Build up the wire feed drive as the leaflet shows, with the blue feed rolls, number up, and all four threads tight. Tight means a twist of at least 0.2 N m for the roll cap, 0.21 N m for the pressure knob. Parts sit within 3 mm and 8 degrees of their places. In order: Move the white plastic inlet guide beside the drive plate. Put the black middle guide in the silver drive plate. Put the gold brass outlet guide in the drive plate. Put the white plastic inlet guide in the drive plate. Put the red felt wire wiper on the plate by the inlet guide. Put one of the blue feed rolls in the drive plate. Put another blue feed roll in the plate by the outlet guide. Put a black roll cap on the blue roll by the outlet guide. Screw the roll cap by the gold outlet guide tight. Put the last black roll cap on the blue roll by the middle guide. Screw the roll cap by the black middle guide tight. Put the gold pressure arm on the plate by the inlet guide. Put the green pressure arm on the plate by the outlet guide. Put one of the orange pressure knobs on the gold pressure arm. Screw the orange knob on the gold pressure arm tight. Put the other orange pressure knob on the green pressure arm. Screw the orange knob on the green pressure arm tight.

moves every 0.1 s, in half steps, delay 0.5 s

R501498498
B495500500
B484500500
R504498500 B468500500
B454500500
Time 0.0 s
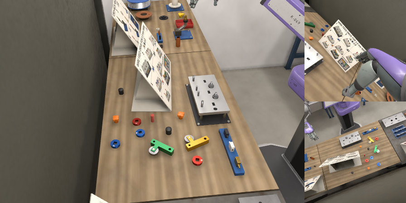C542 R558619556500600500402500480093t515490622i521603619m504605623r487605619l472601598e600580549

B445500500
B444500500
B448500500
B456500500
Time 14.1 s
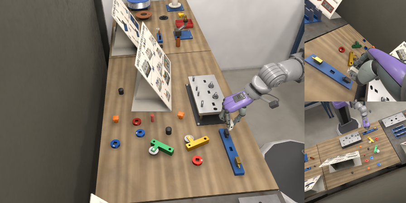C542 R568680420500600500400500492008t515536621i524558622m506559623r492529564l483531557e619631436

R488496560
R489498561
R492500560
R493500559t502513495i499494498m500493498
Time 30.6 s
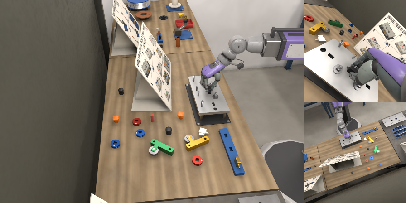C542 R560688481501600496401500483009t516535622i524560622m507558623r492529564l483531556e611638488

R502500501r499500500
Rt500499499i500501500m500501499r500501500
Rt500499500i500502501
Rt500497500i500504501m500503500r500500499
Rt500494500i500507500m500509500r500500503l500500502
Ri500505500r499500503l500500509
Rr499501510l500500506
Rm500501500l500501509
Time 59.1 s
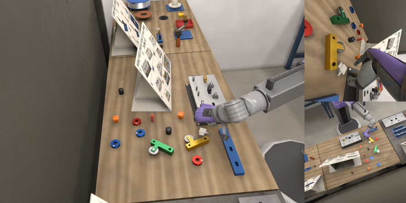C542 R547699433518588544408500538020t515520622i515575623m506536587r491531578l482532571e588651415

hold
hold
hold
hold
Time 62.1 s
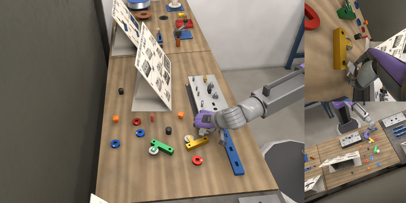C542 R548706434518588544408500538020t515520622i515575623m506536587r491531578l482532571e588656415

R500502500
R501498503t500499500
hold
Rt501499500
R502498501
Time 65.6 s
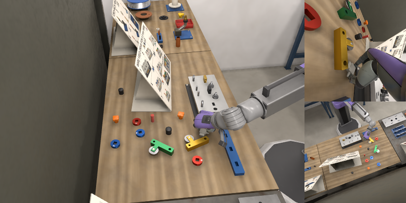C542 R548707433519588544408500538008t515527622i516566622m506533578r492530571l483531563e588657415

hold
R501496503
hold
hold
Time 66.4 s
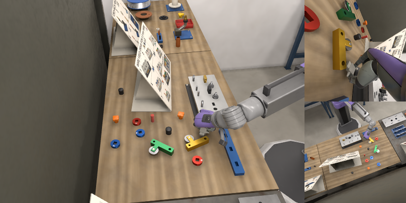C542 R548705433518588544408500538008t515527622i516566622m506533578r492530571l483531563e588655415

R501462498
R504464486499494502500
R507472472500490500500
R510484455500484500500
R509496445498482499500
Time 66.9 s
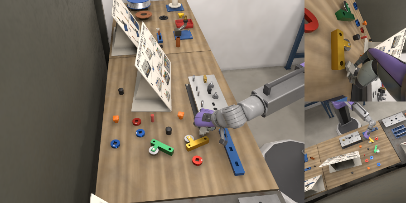C542 R548703433518588544408500538008t515527622i516566622m506533578r492530571l483531563e588653415

R511500439498480499500
R511500439498482499500
R511500442498480499500
R511502442498480499500
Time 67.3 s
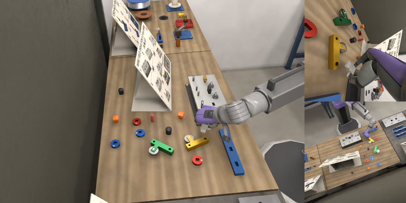C542 R548697429516588544406500534008t515527622i516566622m506533578r492530571l483531563e591648411

R510502443498480499500
R510500443497480501500
R511498442497480501500
R510498441498480499500
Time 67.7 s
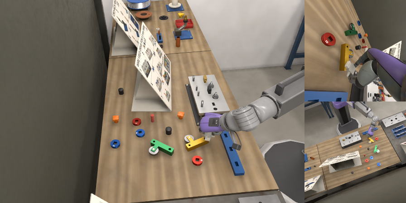C542 R550697417511588546402501521008t515527622i516566622m506533578r492530571l483531563e595648403

R508500440498480499500
R508504440498482499500
R509514445497486501500
R509524457498490499500
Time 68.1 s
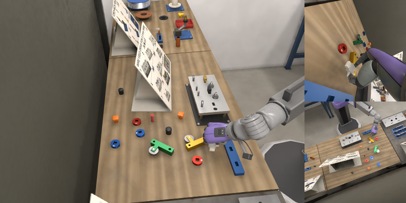C542 R552698405505589546400501507008t515527622i516566622m506533578r492530571l483531563e599648396

R508530467
R503530479
R503524488
R503516490
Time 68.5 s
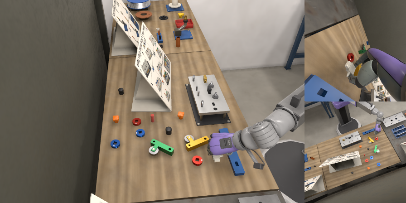C542 R553698392499589546400502494008t515527622i516566622m506533578r492530571l483531563e601649389

R503508495
hold
hold
hold
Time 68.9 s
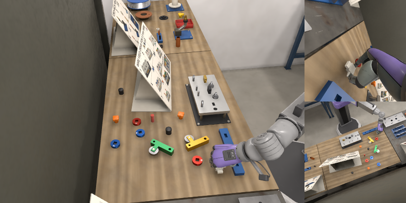C542 R554705386498589546400503491008t515527622i516566622m506533578r492530571l483531563e602655385

hold
R501498503
hold
R501500503
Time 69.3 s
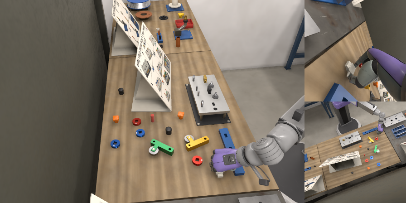C542 R554707385498589546400503491008t515527622i516566622m506533578r492530571l483531563e602656384

R501500503
R501500503
R501500503
R502502501
R501498503
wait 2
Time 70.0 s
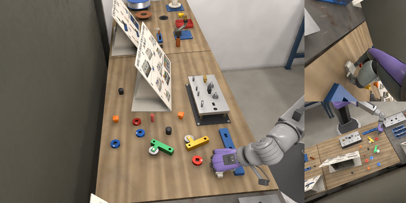C542 R554707385498589546400502491008t515527622i516566622m506533578r492530571l483531563e602656384

R502498501
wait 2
Rt501504500i500497500
Rt500501500i500499500r500500499
Rt500499500i500500499r500500499
Ri500500499r499500500
Rt500499500i500501500r499500500
Rt500499500r500500499
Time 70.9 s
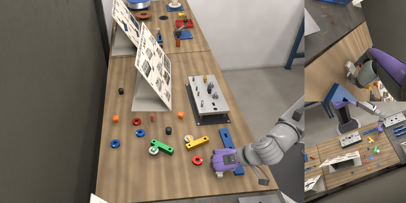C542 R554707385498589546400502491008t515527622i516567623m506533578r492530571l483531563e602656384

Rt500497500i500503501r500500499
Rt500496500
Rt500498500
Ri500502500
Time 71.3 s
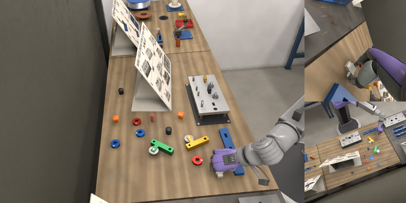C542 R554707385498589546400503491010t515525622i516568622m506533578r491530572l483531563e602656384

Ri500501499
hold
Ri500501499
hold
Ri500500501
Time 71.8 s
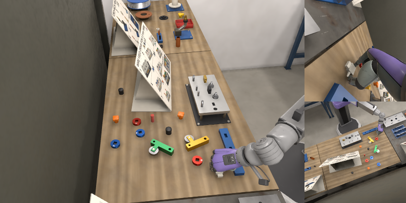C542 R554707385498589546400502491014t515522622i516570623m506533578r492530571l483531563e602656384

Ri500499501
Ri500498500
hold
Ri500498500
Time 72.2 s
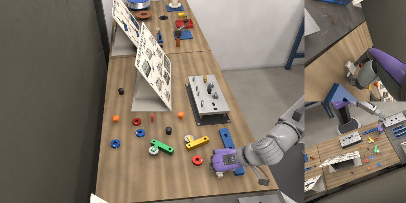C542 R554707385498589546400503491015t515522622i516571622m506533578r492530571l483531563e602656384

hold
Ri500499500
R501496503
R501494503497500501500
R501492503490500501500t500499500i500501500m500501502r500500501l500500501
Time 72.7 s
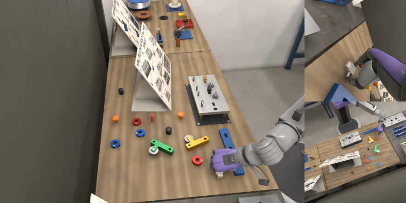C542 R554707385498589546400502491014t515522622i516569623m506533578r492530571l483531563e602656384

R501492505484500500500t500498500i499504500m500501503r500501503l500500502
R503492507477500500500i499505500m500501505l500501506
R502494508470500499500m500501505r500501503
R502496508466500498500m500501503r500501503l499502504
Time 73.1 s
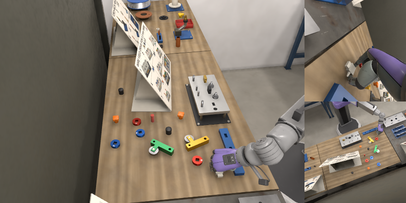C542 R554707385498589545400502491013t515522622i516568623m506533578r492530571l483531563e602656384

R502496508463500499500i500501500m500501503l500501502
R503496511462500498500i500501500m500501502r500500501l500501502
R503496511462500498500m500501502
R503498511462502498500
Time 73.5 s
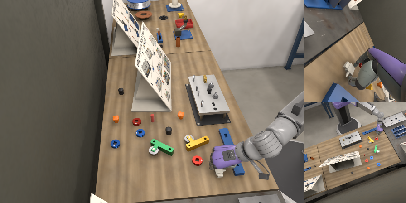C542 R554706385498595532400501491018t515521622i515573623m506535583r492531575l483531567e603653391

R502498508462502498500l500500501
R501498510462500498500
R499498509462500498500
R501500510463500496500
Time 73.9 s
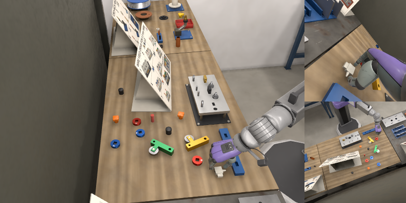C542 R555706386500600507400500491019t515521622i515574623m507536586r492531578l482532570e603652403

R501500510463500496500
R501500510463500496500
R499502509463500496500
R499502509462500498500
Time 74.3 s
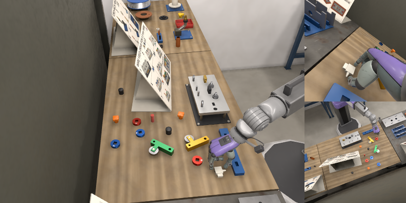C542 R555706386501598481400499491019t515521622i515574623m507536587r492531578l482532570e604654414

R500502507464500497500
R502502508469500498500
R501500505475500499500
R501500505482500499500
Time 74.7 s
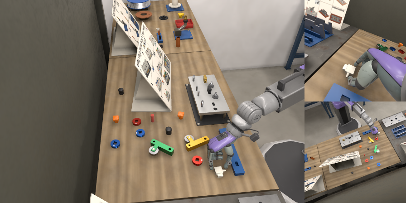C542 R555706386504590457400500491019t515521622i515574623m507536587r492531578l482532570e603658424

R501498503489500498500
R501498503494500499500
hold
hold
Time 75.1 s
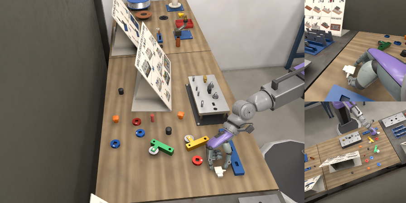C542 R555706387505579438400499491019t515521622i515574623m507536587r492531578l482532570e603663432

hold
hold
R499498502
R498500499
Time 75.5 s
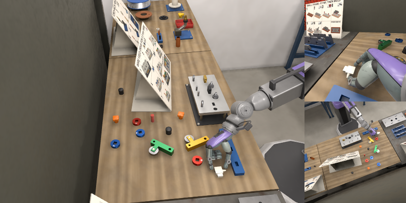C542 R555706387506575434400500491019t515521622i515574623m507536587r492531578l482532570e602665434

R497500498
R498502499
hold
R501500503
R501500503
R501502503
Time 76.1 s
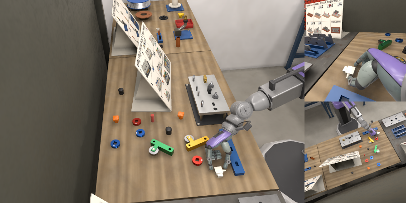C542 R554706386506575434400500491019t515521622i515574623m507536587r492531578l482532570e602665433

hold
R502498501
hold
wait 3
Rt499500501
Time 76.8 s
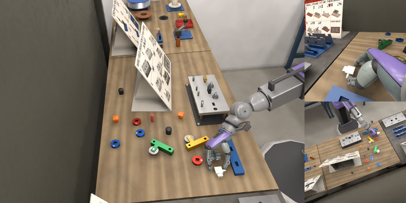C542 R554707386506575434400500491019t515521622i515574623m507536587r492531578l482532570e602666433

Rt499501500i500501500
Rt499504500i500497500
Rt500505500i500497500
hold
Rt499504500i500498500
Rt499504500
Rt499505500i500498500
Rt499505500i500498500
Rt499505500i500498500
Rt499501499i500502500
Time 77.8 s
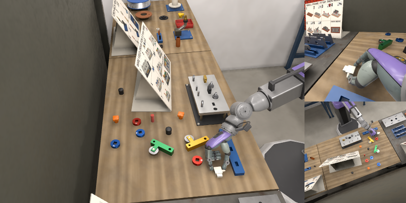C542 R554707386506575434400500491014t516525622i515572623m507536587r492531578l482532570e602666433

Rt499505498i500497500m500500499r500499498l501500499
Rt500507497i501493499m500498496r500499496l502499496
Rt500505498i501494499r500499496
Rt500504499m500498496r500499496l501499496
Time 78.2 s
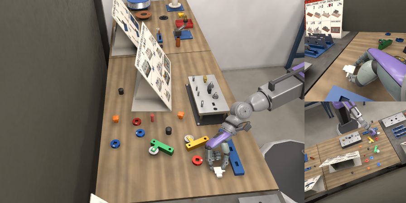C542 R554707386506575434400500491009t516529623i515570623m507536587r492531578l482532570e602665433

Ri500496500m500498496r500499496l501500497
Rm500499496r500499496
hold
hold
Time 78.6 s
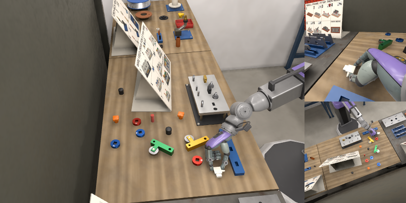C542 R554707386506575434400500491007t516531622i515570623m507535584r492531576l483531568e602666433

hold
R501496503
hold
R502494501
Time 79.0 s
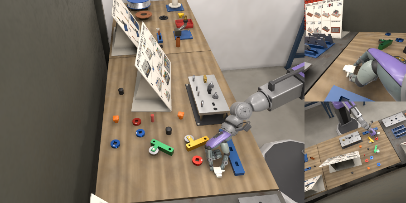C542 R554707386506575434400500491006t516531622i515570623m507533579r492529572l483531564e602666433

R502494501
R502492501
hold
hold
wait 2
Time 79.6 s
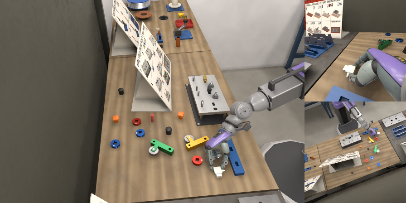C542 R554706386506575434400500491006t516530622i515570623m507533579r492529571l483531563e602665433

hold
R501492503
R501480503e500482500
R502462501e500464500
R502448501e501450498
R502444501e500446500
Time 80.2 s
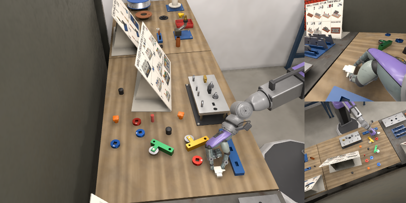C542 R554706386506575434400500491006t516530622i515570623m507533579r492529571l483531563e602665433

R501446503e500448500
R501456503e500458500
R501472503e498472499
hold
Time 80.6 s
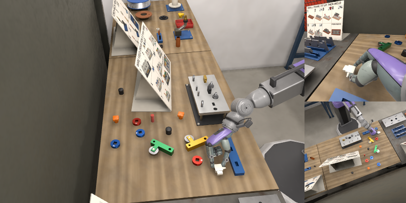C542 R554699386506575434400500491006t516530622i515570623m507533579r492529571l483531563e602658433

hold
hold
hold
R501494505502496504500
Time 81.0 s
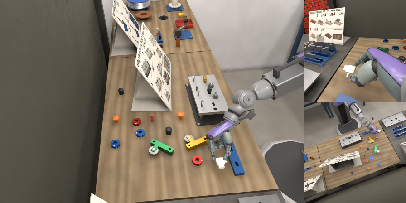C542 R554691386506575434400500491006t516530622i515570623m507533579r492529571l483531563e602650433

R503492511507492509500
R502490520511488513500
R502490527513484517500
R502488532518480520500
R504488533519478523500
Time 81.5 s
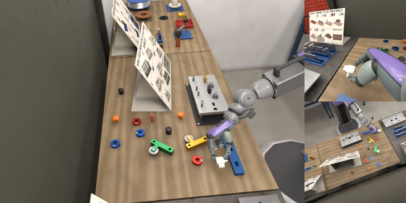C542 R554691386506575435400500491006t516530622i515570623m507533579r492529571l483531563e602650433

R505486535521476524500
R504488537522476525500
R504486537522476525500
R506486536521476524500
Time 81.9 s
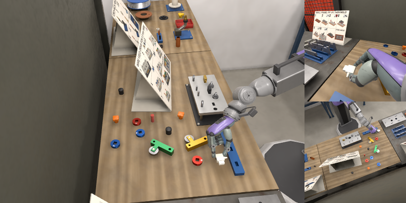C542 R554690391504581441402491482006t516530622i515570623m507533579r492529571l483531563e602648437

R506484536520476526500
R506486536521476527500
R506488536522476525500
R507488539522474525500
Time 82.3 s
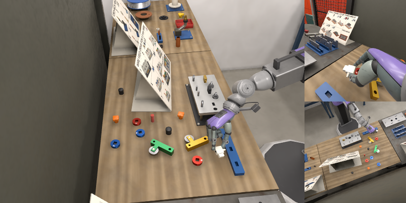C542 R555688398498589454409479464006t516530622i515570623m507533579r492529571l483531563e603645442

R507488539521474524500
R505488538521476524500
R505488538522476525500
R505488538522476525500
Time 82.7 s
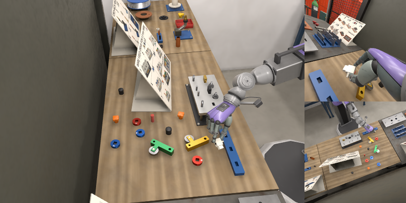C542 R555685405488593467421470446006t516530622i515570623m507533579r492529571l483531563e605642447

R506490536522476525500
R504490537521476524500
R505490535521476524500
R505488535521476524500
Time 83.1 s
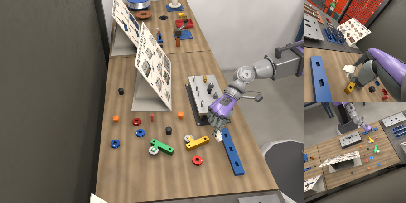C542 R556683413476595478438468429006t516530622i515570623m507533579r492529571l483531563e607640452

R506488536522476525500
R506490536522476525500
R505492538522476525500
R504492540522476525500
